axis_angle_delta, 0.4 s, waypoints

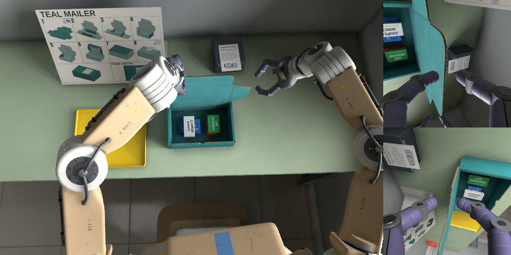R 574 -170 1060, 18 48 -86, -98 -1 -21, 25, tips 0 -21 146, 0 21 147. L 566 71 1129, 44 -22 -87, 90 11 42, 22, tips 0 20 145, 0 -19 146. Base. Camera 158 55 1930, 30 -1 -96, -4 -100 0

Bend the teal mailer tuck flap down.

right position: 0.0 0.0 0.0; rotation: -0.07 -0.03 -1.00 0.5; gripper: 2.6; thumb: 0.0 0.0 0.0; index: 0.0 0.0 0.0
left position: 0.7 -0.1 -2.7; rotation: -0.11 0.99 0.00 2.3; gripper: 1.2; thumb: 0.0 -0.6 0.0; index: 0.0 0.8 -0.1
base: 0.0 0.0 0.0
